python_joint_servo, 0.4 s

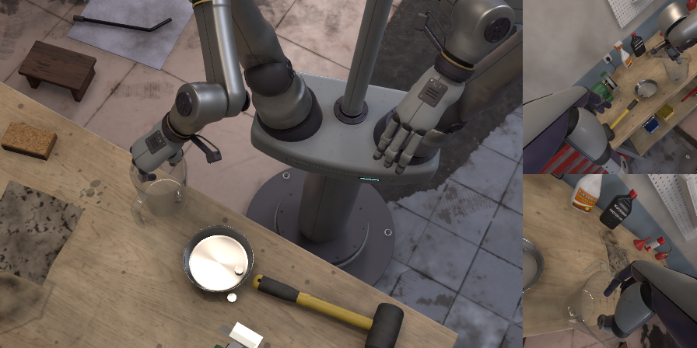R joints -13 -5 127 -56 70 84, 345 -375 141, -23 -3 -97, 62 -78 -12, 14, tips 16 26 137, 25 77 138, 6 36 98, -11 30 87. L joints -65 -5 93 -30 79 35, 287 81 365, 0 0 -100, -90 45 0, 106, tips 17 12 136, 28 -115 137, 6 -116 138, -18 -116 134. Camera 937 -63 1419, -44 -7 -90, -21 98 2
right.servo_j([-0.221, -0.084, 2.218, -0.979, 1.214, 1.471])
right.gripper.move(0.014)
right.move_thumb(0.016, 0.026, 0.137)
right.move_index(0.025, 0.077, 0.138)
right.move_middle(0.006, 0.036, 0.098)
right.move_ring(-0.011, 0.030, 0.087)
left.servo_j([-1.131, -0.089, 1.629, -0.529, 1.386, 0.608])
left.gripper.move(0.106)
left.move_thumb(0.017, 0.012, 0.136)
left.move_index(0.028, -0.115, 0.137)
left.move_middle(0.006, -0.116, 0.138)
left.move_ring(-0.018, -0.116, 0.134)

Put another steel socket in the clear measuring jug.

right.servo_j([-0.388, 0.017, 1.998, -0.909, 1.427, 1.475])
right.move_thumb(0.016, 0.025, 0.136)
right.move_middle(0.005, 0.036, 0.099)
right.move_ring(-0.011, 0.030, 0.088)
